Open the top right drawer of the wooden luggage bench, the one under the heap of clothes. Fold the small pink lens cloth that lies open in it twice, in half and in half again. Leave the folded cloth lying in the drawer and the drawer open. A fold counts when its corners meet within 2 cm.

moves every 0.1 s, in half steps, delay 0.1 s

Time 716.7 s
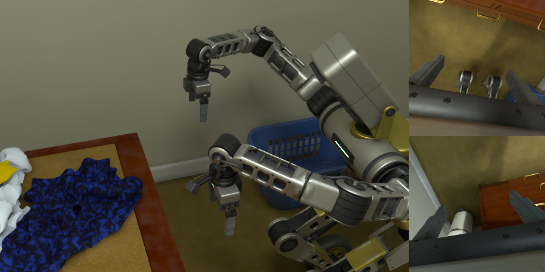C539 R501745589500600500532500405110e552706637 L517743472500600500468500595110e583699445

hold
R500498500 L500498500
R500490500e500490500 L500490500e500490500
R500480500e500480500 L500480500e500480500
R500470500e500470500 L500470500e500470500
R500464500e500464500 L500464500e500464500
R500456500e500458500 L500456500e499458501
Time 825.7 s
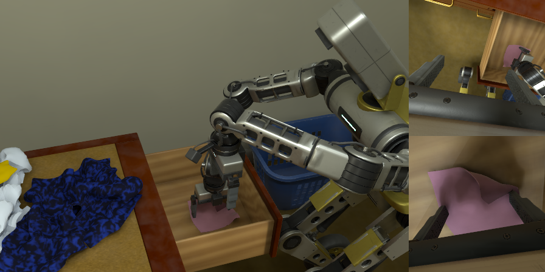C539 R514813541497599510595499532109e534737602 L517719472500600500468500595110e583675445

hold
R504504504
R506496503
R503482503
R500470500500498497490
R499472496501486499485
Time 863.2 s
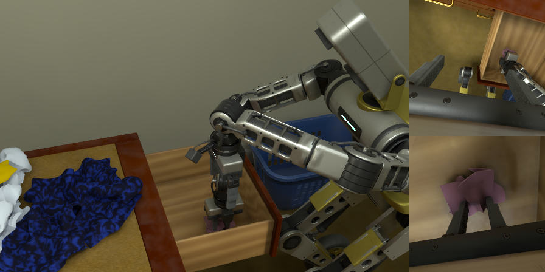C539 R522812524496599510595500532040e534741588 L517719472500600500468500595110e583676445

hold
R499506501
R499506501500500500508
hold
R500504500
hold
hold
R501506501
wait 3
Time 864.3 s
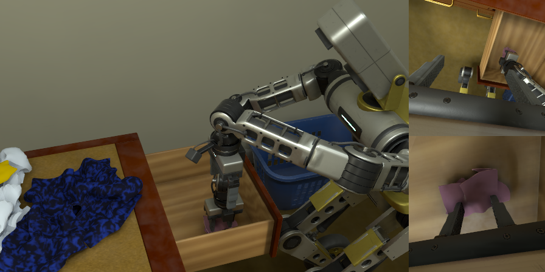C539 R522812524496599510595500532048e534741589 L517719472500600500468500595110e583676445

R500506500500500500507
hold
R500504500501500499508
R501506501
R501506501500500500507
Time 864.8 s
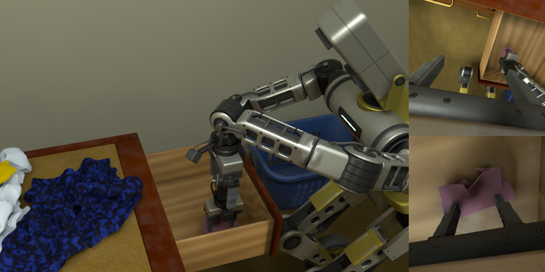C539 R522812524497599510595500532062e534741588 L517719472500600500468500595110e583676445

hold
R500504500500500500508
R499506501
hold
R500506503
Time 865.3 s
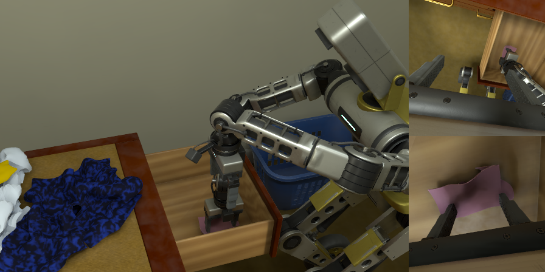C539 R522812524496599510595500532076e534741588 L517719472500600500468500595110e583676445

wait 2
R500500503
R500494503
R499482501499500499500
R494470500494500497490
R479464495485500495490
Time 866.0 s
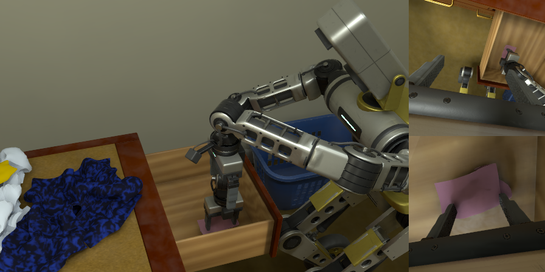C539 R521809525497600508595500532066e534740590 L517719472500600500468500595110e583676445

R463464488477500494478
R455470485476500492500
R454478483479500492479
R466488488485500495500
R482494493490500498500
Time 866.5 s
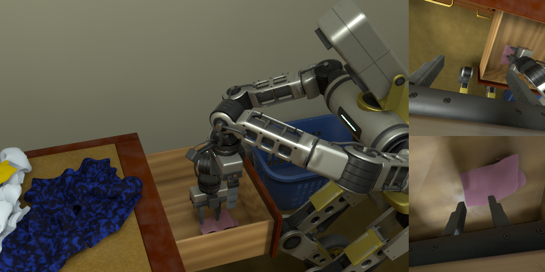C539 R511802521503599490595500532040e533738594 L517719472500600500468500595110e583676445

R492496497496500498500
hold
hold
hold
R503502500500496500500
R506502500501488501500
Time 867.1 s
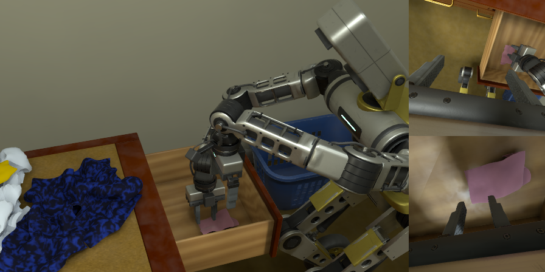C539 R510801521504599487595500532040e533737595 L517719472500600500468500595110e583676445

R508500500503478500500
R511500500506472500500
R511500500507468502500
R511500500507464502500
R511500503507464499500
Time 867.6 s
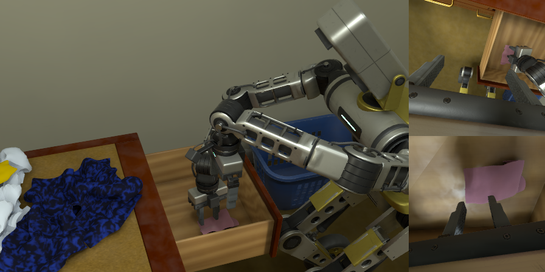C539 R512801521506599492586499551040e533737593 L517719472500600500468500595110e583676445

R513500502507464499503
R511500500506464500500
R511500500507464502500e496488487
R511500500507464502500
R511500500506464500500
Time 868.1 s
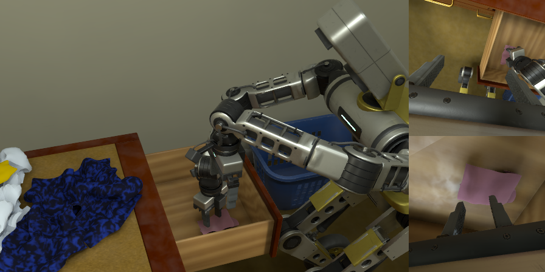C539 R516801521507600502560495580043e532734589 L517719472500600500468500595110e583675445

R511500500506464500500
R511500500507464502500
R511500500507464502500
R508500500506464500500
R508500500506464500500
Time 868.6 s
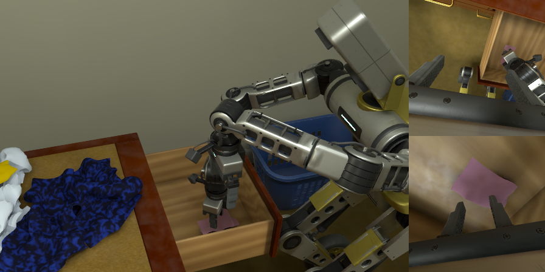C539 R519801521504599509529490595043e531733585 L517719472500600500468500595110e583676445

R511500500507464502500
R511500500507466502500
R508498500506466500503
R508500500506464500500
R510500499507464502500
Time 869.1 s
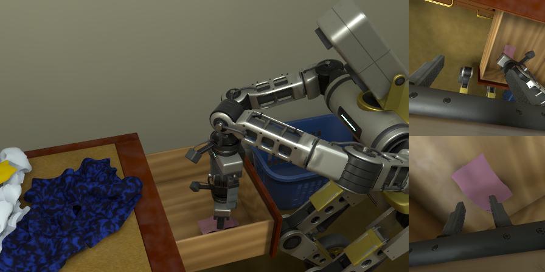C539 R521801521499599516495484599046e531732583 L517719472500600500468500595110e583676445

R510500499507466502500
R508500500506472500500e497488491
R504500502504480499500
R503498500501488499500
R503500500500496500500
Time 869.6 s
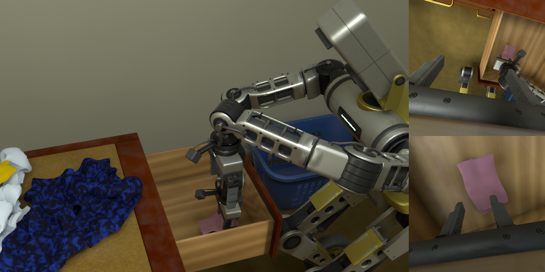C539 R523801521494598520470479593046e531730581 L517719472500600500468500595110e583675445

hold
hold
R500504500499498499497
R499508499494496497492
R497514497487492495500
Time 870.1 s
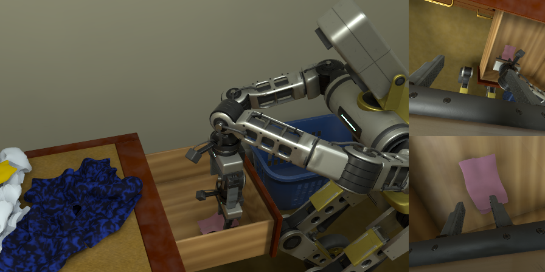C539 R524802521494598518467481593038e531731582 L517719472500600500468500595110e583676445

R499518496482488493494
R499522496479486492500
R499524496479486492500
R500530497486490494500
R500532500
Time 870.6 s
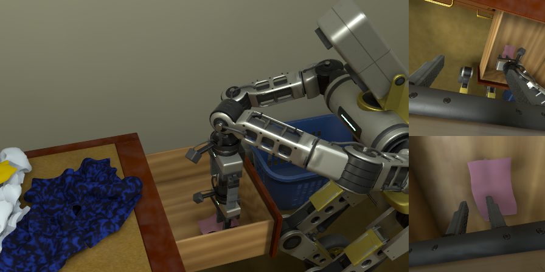C539 R523807520499600501457499590032e531734589 L517719472500600500468500595110e583676445

R500528500
R500520500
hold
hold
R500502500
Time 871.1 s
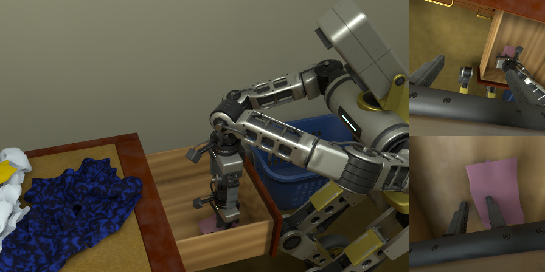C539 R523813520500600500456500590032e533737589 L517719472500600500468500595110e583675445

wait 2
R499502501499498499494
R497502506499498499488
R496502507
R497502506500500500494
R497502506
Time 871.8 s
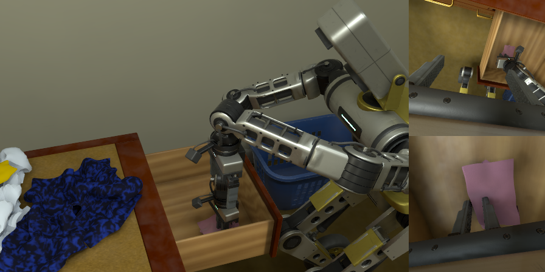C539 R523813521500600500455500589020e532737589 L517719472500600500468500595110e583676445

R497502506500500500496
R497502506
R498502507500500500496
hold
R498506507
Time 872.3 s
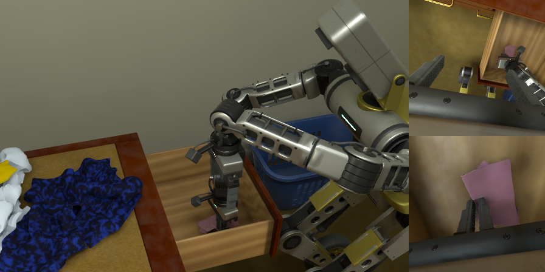C539 R522812522500600499455501589008e532736591 L517719472500600500468500595110e583675445

R498506507
R498506507
hold
R498506504
hold
hold
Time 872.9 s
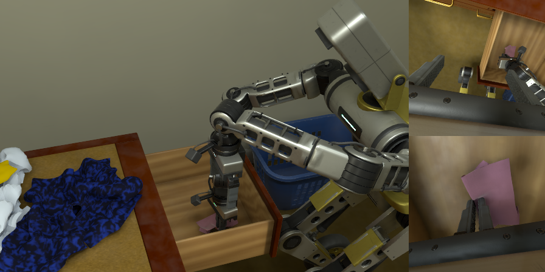C539 R522812523500600499455501589008e532736591 L517719472500600500468500595110e583676445

R498502504
R498496504
R498486504
R498476507
R496466510500500500495
R493458515
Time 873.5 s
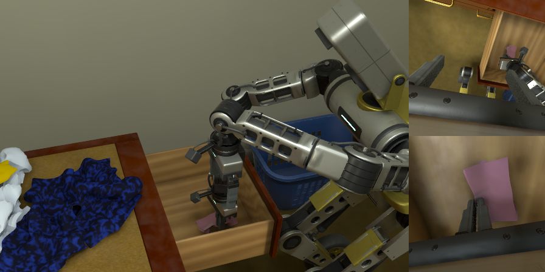C539 R522808524500600500455500589005e532734594 L517719472500600500468500595110e583676445

R491454520
R491454522
R488454525
R490456524
R490464521
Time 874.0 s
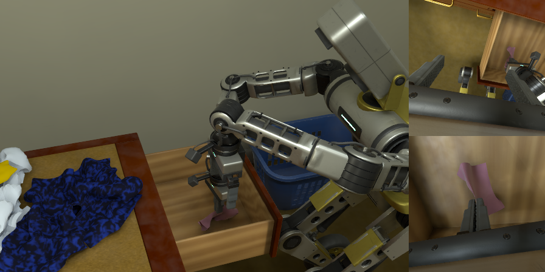C539 R519797529500600500455500589002e531729600 L517719472500600500468500595110e583676445

R493472515
R494484508
hold
R500500500
hold
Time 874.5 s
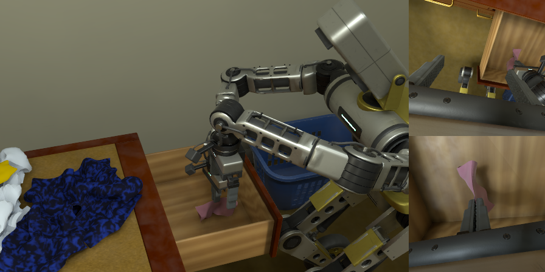C539 R517790533500600500455500589002e531726603 L517719472500600500468500595110e583676445

hold
hold
hold
hold
hold
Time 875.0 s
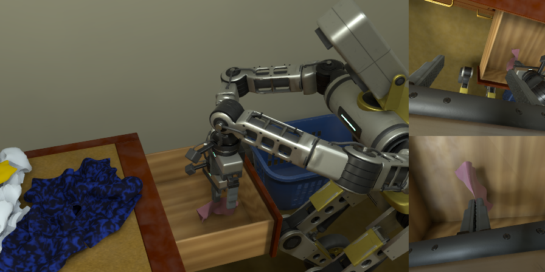C539 R517790533500600500455500589002e531725603 L517719472500600500468500595110e583676445

hold
hold
hold
hold
hold
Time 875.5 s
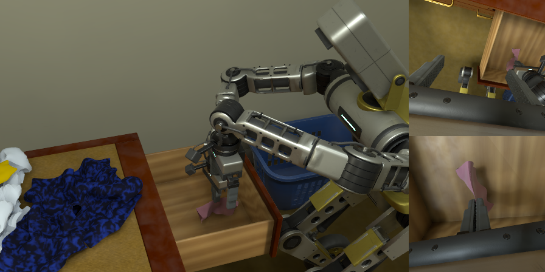C539 R517790533500600500455500589002e531726603 L517719472500600500468500595110e583676445

hold
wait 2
R498490504500502500500e498488504
R496478507500504500500
R494464511500508500500
R491456514500510500500
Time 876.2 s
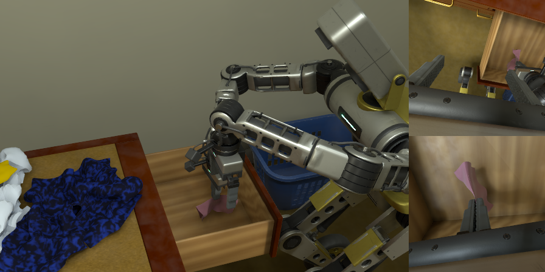C539 R517787534500600500457500590002e530724604 L517719472500600500468500595110e583675445

R490452515500508500500
R490454515501510501500
R493454515501510501500
R493456515500508500500
R494466511501506499500
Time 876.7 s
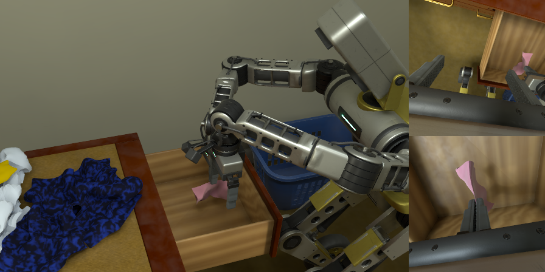C539 R514773538500600500466500594002e531717609 L517719472500600500468500595110e583675445

R496480507501504499500
R499492501
hold
hold
hold
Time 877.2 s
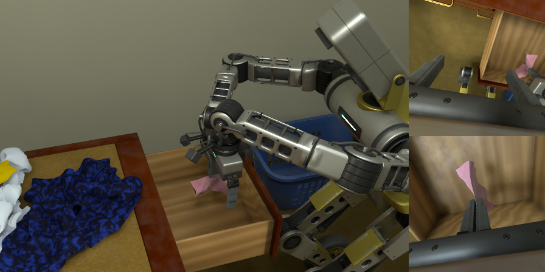C539 R513770539500600500468500595002e531716609 L517719472500600500468500595110e583675445

hold
hold
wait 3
R490508510500502500500
R477516522
R462528536
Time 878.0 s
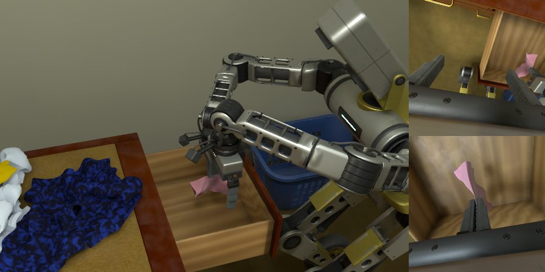C539 R511772541500600500469500595002e531717611 L517719472500600500468500595110e583675445

R452536546
R447542551
R444542551e509508521
R445542553e507506516
R450542546500500503500
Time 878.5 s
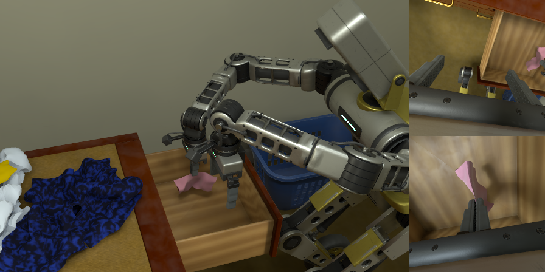C539 R498782553501600500469500595002e533719616 L517719472500600500468500595110e583676445

R468544519507500504500
R487542493511502506500
R501534475513502505500
R508526470513500505500
R511518468513500505500
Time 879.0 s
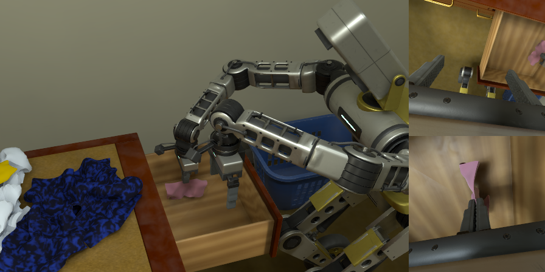C539 R493793553497600509469490595002e531724609 L517719472500600500468500595110e583676445

R511514468511500503500
R509512466511500503500
R512510466510500504500
R511510468510500504500
R511512468511500503500
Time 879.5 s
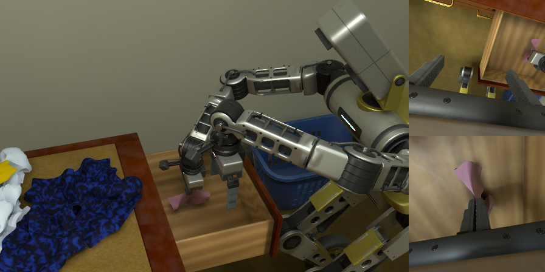C539 R496797545493598518470481593002e530725600 L517719472500600500468500595110e583676445

R511512468511500503500
R511512468510500504500
R509510469510500504500
R508510473508500503500
R505506485
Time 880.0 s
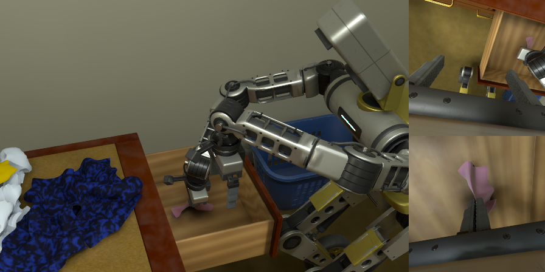C539 R499800536490595528471470591002e530728585 L517719472500600500468500595110e583676445

R502502496503500500500
hold
hold
hold
R503506492503500500500
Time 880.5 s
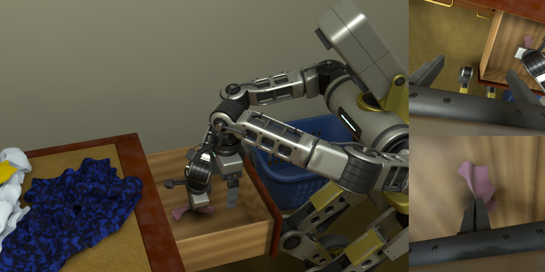C539 R499800535490595529471469590002e530728584 L517719472500600500468500595110e583676445

R506514483507500502500
R509520478508498503500
R509520478508498503500
R509518478508500503500
R508518476506500503500
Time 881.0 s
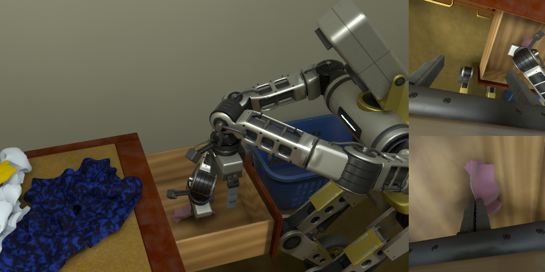C539 R501805530488592536471462588002e532731574 L517719472500600500468500595110e583676445

R508518476506500503500
R508518476
R508516476503500500500
R508516479503500500500
R506514480
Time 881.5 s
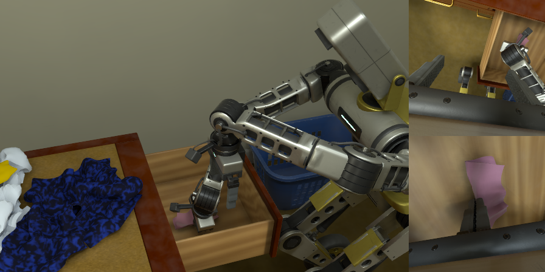C539 R503809524487591539471459586002e535734566 L517719472500600500468500595110e583676445

R506512483
hold
hold
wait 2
R502502496496500498512
R503498494492500497513e493490515
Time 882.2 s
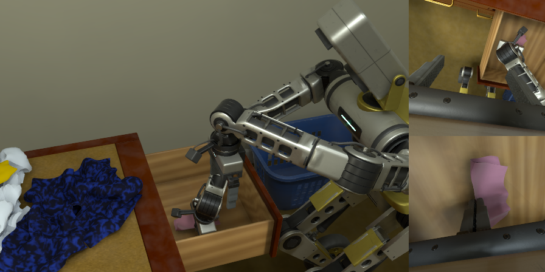C539 R504811521487591540471458586002e537735562 L517719472500600500468500595110e583676445

R503496494487500495500
R500490497485500495503
R502486493479500492500
R503478492472502491505
R503474497470510492500
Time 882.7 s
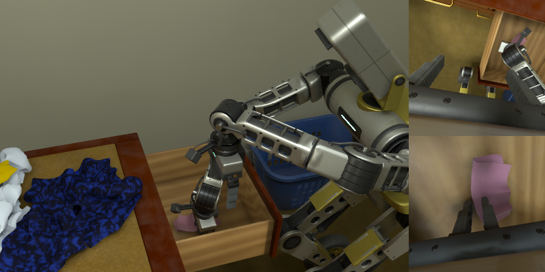C539 R505808519492596526470473591023e533733572 L517719472500600500468500595110e583676445

R501474504473518492505
R500476506475524491500
R498478507476526492504
R498482510480528494500
R498486510486532494505
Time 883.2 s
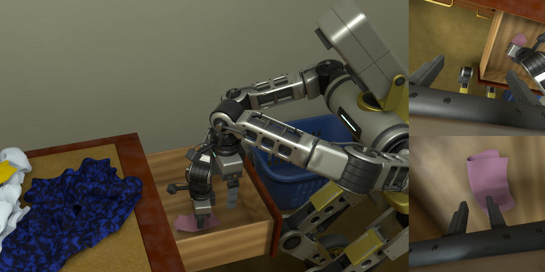C539 R505802520500600504485496599032e531732584 L517719472500600500468500595110e583676445

R500494508492534494500
R498498510497534494504
R498500510499536496500e498496510
R497500508499536496504
R497498508499536496500
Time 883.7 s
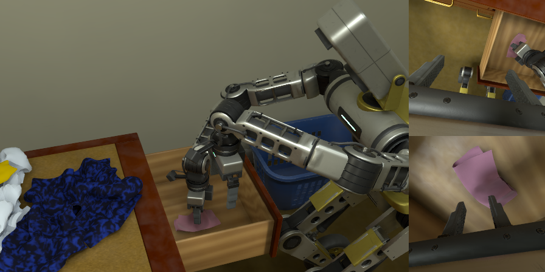C539 R504800523505600495518504598041e531732591 L517719472500600500468500595110e583676445

R498500510499536496504
R498500510497534497500
R497500508497534497504
R497500508499536496500
R497498508499536496504
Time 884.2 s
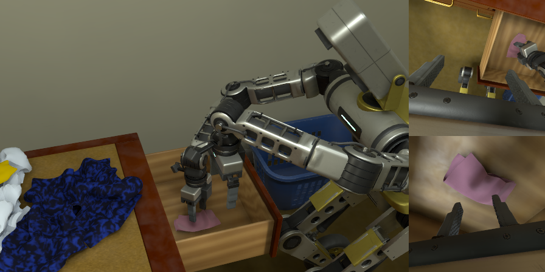C539 R503800526506599491553504585053e532734595 L517719472500600500468500595110e583676445

R498498510499536496500
R498500510499536496504
R497500508496534496500
R497498508496534496505
R498498510499536496500
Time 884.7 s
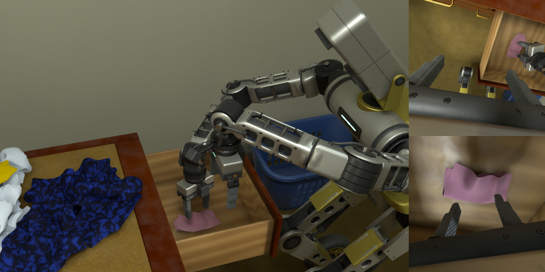C539 R503799528507599487579503562066e533735599 L517719472500600500468500595110e583676445

R497500508499536496503
R497500508499532496500
R498500507499528496500e501496513
R498500504499520499500
R498500504500512500500
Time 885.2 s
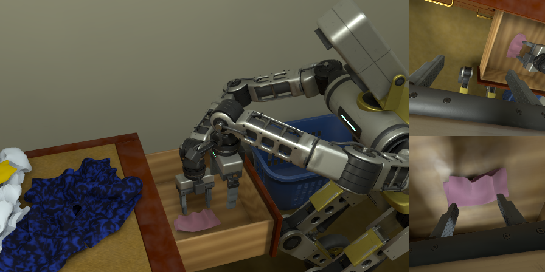C539 R502799530506598483594500535069e533735603 L517719472500600500468500595110e583676445

hold
hold
hold
R497502497504500502500
R496506496510502502496
